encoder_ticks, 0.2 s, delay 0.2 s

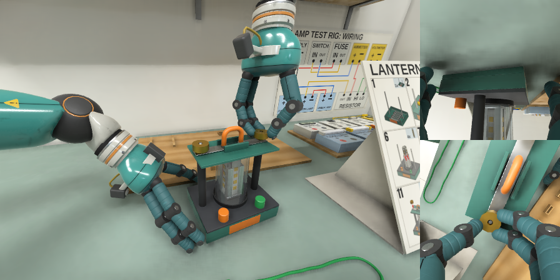R joints 107 62 -102 99 116 -74 19, 437 -190 978, -15 5 -99, 85 52 -10, 12, tips 0 -17 145, 12 16 147, -12 9 145. L joints 69 34 -72 80 -67 51 25, 436 -64 844, -19 -69 -69, 96 -27 0, 126, tips 0 76 145, 12 -75 146, -12 -74 146. Torso joints 487. Base. Head -16 24. Camera 197 -26 1078, 88 -25 -41, -27 -96 0
3266,2750,892,3175,3363,1208,2267,12,0,-17,145,12,16,147,-12,9,145,2831,2436,1225,2955,1283,2631,2330,126,0,76,145,12,-75,146,-12,-74,146,487,0,0,2048,1867,2321

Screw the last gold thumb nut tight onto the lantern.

3273,2752,891,3194,3352,1216,2287,0,0,-7,142,12,6,143,-12,8,145,2832,2460,1216,3001,1264,2595,2386,126,0,75,145,12,-74,146,-12,-74,146,487,0,0,2048,1868,2321
